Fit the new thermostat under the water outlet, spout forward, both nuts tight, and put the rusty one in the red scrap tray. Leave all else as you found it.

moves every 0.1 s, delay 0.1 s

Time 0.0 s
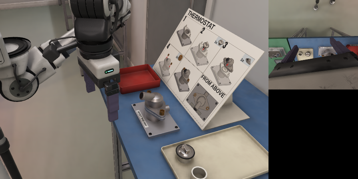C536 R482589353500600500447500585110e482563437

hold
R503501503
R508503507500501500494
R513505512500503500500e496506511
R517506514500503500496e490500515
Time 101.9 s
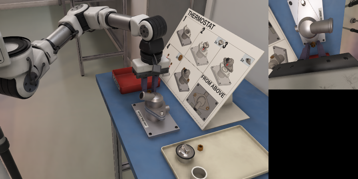C536 R513626414499600500406499465024e448581474

hold
hold
R500500500500500500494
hold
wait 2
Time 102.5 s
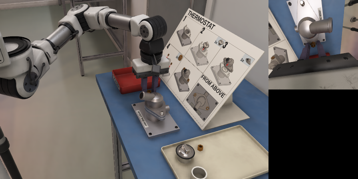C536 R513626414499600500406499466024e448581474

R500500500500499500494
hold
R500500500500500500495
hold
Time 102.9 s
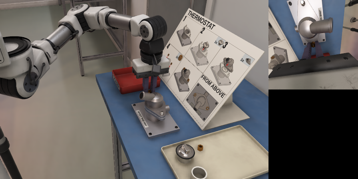C536 R513626414499600500406499465015e448581474

R500500500500500500495
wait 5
R500500500500488500500
R500500500500466500500
R500500500500449500500
R500500500500443500500
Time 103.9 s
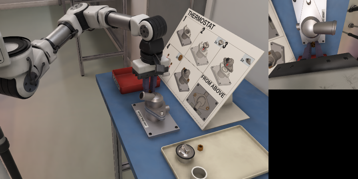C536 R513626414499600500416499445014e447579474

R500500500500443500500
R500500500500443500500
R500500500500443500500
R500500500500443500500
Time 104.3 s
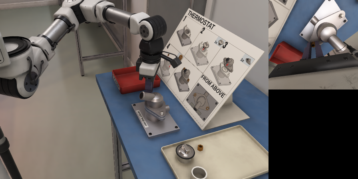C536 R513626414500600499495499400014e444569472

R500500500500443500500
R500500500500442500500
R500500500500442500500
R500500500500443500500
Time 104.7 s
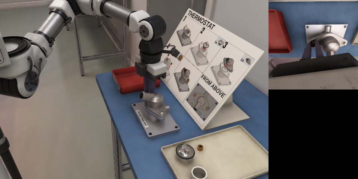C536 R513626414501600499563499422014e442562470

R500500500500443500500
R500500500500443500500
R500500500500443500500
R500500500500455500500
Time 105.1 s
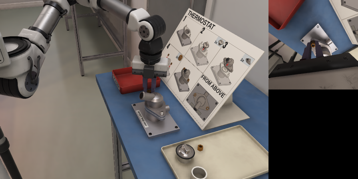C536 R513626414501600500600499495014e439551465

R500500500500477500500
hold
hold
R500499500500500500500
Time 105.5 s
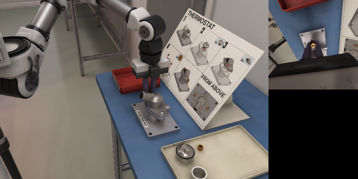C536 R513626414501600500594499535014e439547462

R500498500e500505504
hold
hold
R500500500500500500514
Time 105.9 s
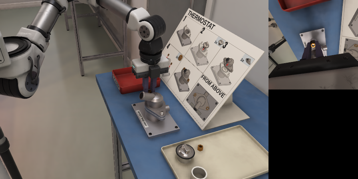C536 R513626414501600500593499536014e439549463

R500500500500500500510
hold
hold
hold
hold
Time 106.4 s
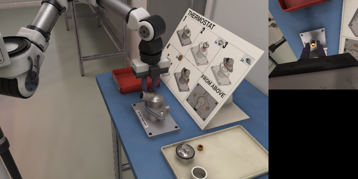C536 R513626414501600500593499536024e439549463

hold
R500500500500511500500
R500500500500535500500
R500500500500553500500
R500500500500560500500
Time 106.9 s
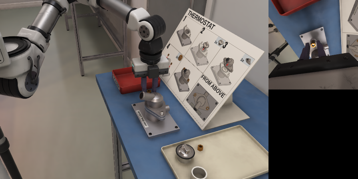C536 R513626414501600500599499514024e440551465

R500500500500561500500
R500500499500562500500
R500500499500562500500
R500500500500561500500
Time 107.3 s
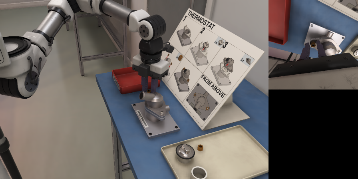C536 R513625414500600499573499432024e442562470

R500500501500561500500
R500500501500561500500
R500500500500561500500
R500501499500561500500
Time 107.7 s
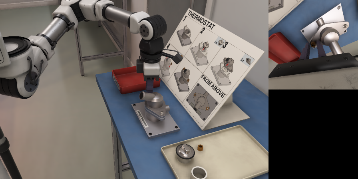C536 R513625414500600499493499400024e445571473

R500500500500562500500
R500500500500562500500
R500500500500550500500
R500501500500526500500
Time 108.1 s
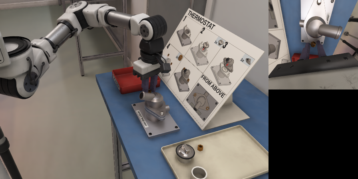C536 R513625414499600500417499444024e447579474

R500500500500508500500
hold
hold
hold
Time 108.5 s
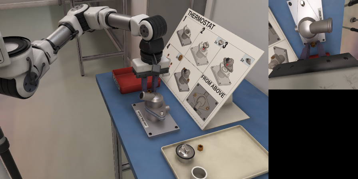C536 R513625414499600500406499465024e448581474

R500500500500499500494
hold
hold
hold
R500500500500500500494
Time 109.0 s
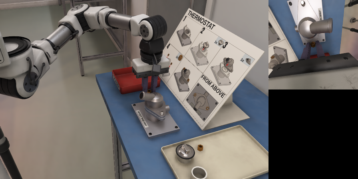C536 R513625414499600500407499464018e448581474

hold
R500500500500501500495
hold
R500500500500500500495
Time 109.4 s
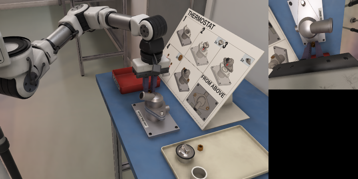C536 R513625414499600500407499465015e448581474

hold
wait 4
R500500500500489500500
R500500500500468500500
R500500500500450500500
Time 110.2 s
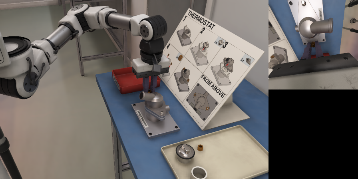C536 R513625414499600500411499454014e447579474

R500500500500444500500
R500500500500443500500
R500500500500443500500
R500500500500443500500
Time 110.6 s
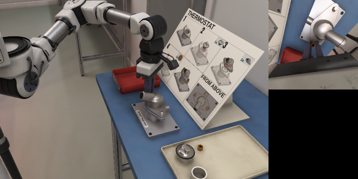C536 R513625414500600499463499407014e445574473

R500500500500443500500
R500500500500442500500
R500500500500442500500
R500500500500443500500
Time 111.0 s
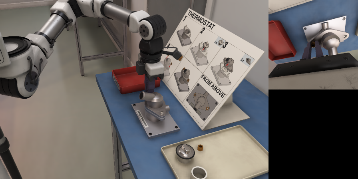C536 R513625414500600499544499410014e442564471

R500500500500443500500
R500500500500443500500
R500500500500443500500
R500500500500443500500
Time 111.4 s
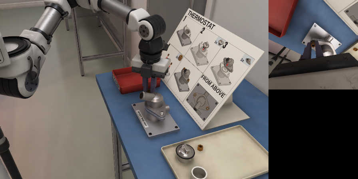C536 R513625414501600500596499473014e440554466

R500500500500453500500
R500500500500475500500
hold
hold
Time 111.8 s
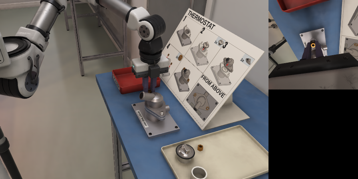C536 R513625414501600500594499535014e439547462

R500499500500500500500
R500498500e500505504
Re500505504
hold
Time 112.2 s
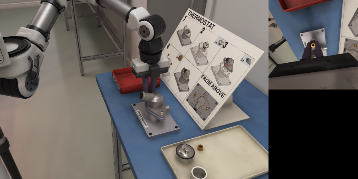C536 R513625414501600500593499536014e439548463

hold
R500500500500500500514
R500500500500500500510
hold
hold
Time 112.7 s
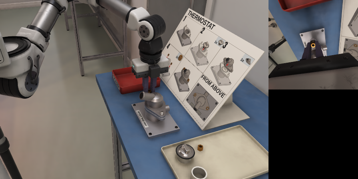C536 R513625414501600500593499536015e439549463

hold
hold
hold
R500500500500509500500
R500500500500532500500
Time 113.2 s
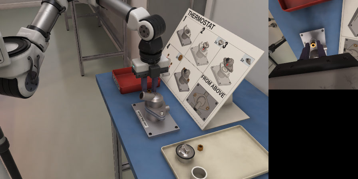C536 R513625414501600500595499531024e439549464

R500500500500552500500
R500500499500560500500
R500500499500561500500
R500500500500562500500
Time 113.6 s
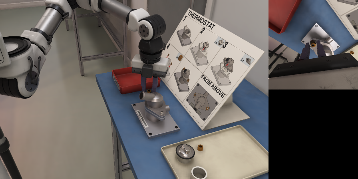C536 R513625414501600499593499463024e440556468

R500500500500562500500
R500501500500561500500
R500500500500561500500
R500500500500561500500
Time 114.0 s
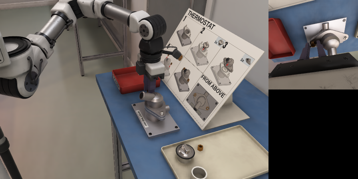C536 R513625414500600499528499404024e443567472

R500500500500561500500
R500501500500561500500
R500500500500562500500
R500500500500562500500
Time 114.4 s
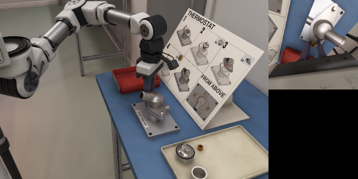C536 R513625414499600499443499418024e446575474

R500500500500552500500
R500501500500529500500
hold
hold
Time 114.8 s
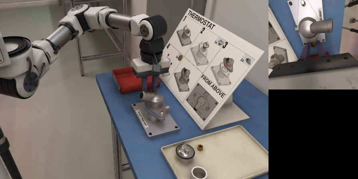C536 R513625414499600500407499464024e448581474

hold
hold
R500500500500500500494
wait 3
R500500500500500500494
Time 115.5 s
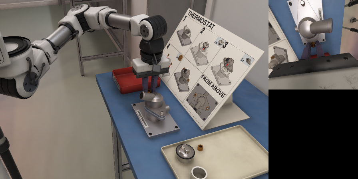C536 R513625414499600500407499464018e448581474

hold
R500500500500500500495
hold
R500500500500500500495
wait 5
R500500500500491500500
R500500500500470500500
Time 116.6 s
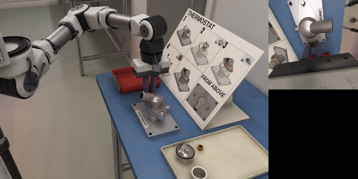C536 R513625414499600500407499464014e448581474

R500500500500452500500
R500500500500444500500
R500499500500443500500
R500499500500443500500
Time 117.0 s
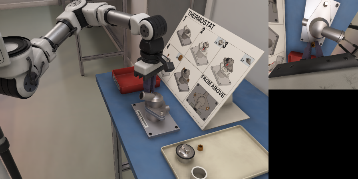C536 R513625414499600499443499418014e446576474

R500499500500442500500
R500499500500442500500
R500499500500443500500
R500499500500443500500
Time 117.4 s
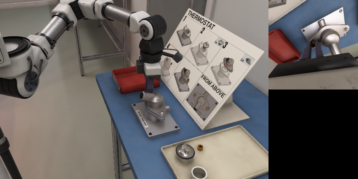C536 R513625414500600499523499403014e443567472

R500499500500443500500
R500499500500443500500
R500499500500443500500
R500499500500443500500
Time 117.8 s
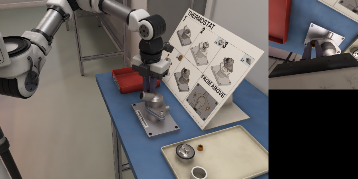C536 R513625414501600499588499452014e441557468

R500499500500443500500
R500499500500451500500
R500499500500473500500
R500499500500491500500
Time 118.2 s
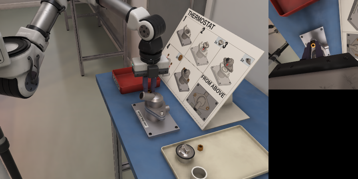C536 R513625414501600500596499529014e439547463

hold
hold
Re500503502
R500498500
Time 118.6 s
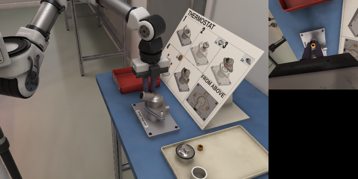C536 R513625414501600500593499536014e439547462

hold
hold
R500500500500500500514
R500500500500500500510
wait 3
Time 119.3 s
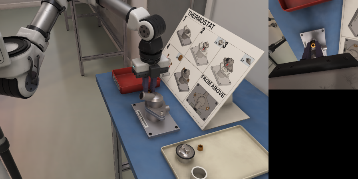C536 R513625414501600500593499536014e439548463

hold
hold
hold
hold
R500500500500513500500
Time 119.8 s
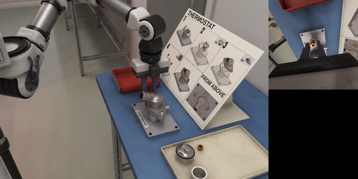C536 R513625414501600500593499536024e439548463

R500500500500537500500
R500500500500555500500
R500500499500561500500
R500500499500561500500
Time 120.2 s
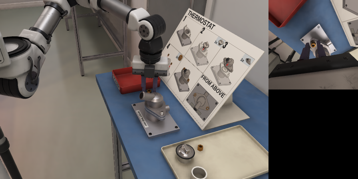C536 R513625414501600500598499480024e440554466

R500500500500561500500
R500500500500561500500
R500500500500561500500
R500500500500562500500
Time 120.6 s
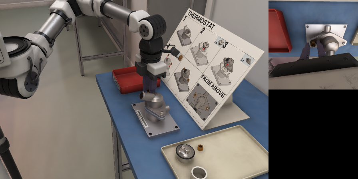C536 R513625414500600499546499411024e442564471

R500500500500562500500
R500500500500561500500
R500500500500561500500
R501500501500561500500
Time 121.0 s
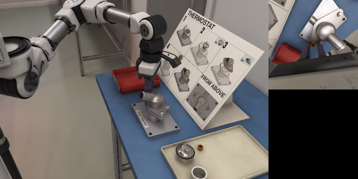C536 R513625414499600499459499409024e445573473

R500500501500561500500
R500500500500548500500
R500501499500525500500
R500500499
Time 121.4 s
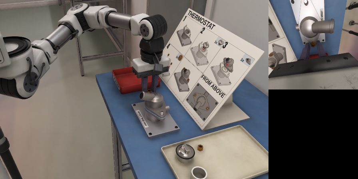C536 R513625414499600500407499462024e448581474

hold
hold
hold
R500500500500500500494
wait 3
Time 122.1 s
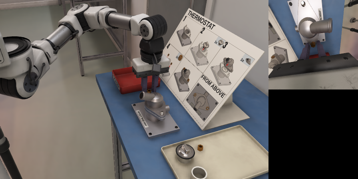C536 R513625414499600500407499464024e448581474

R500500500500499500494
hold
R500500500500500500495
hold
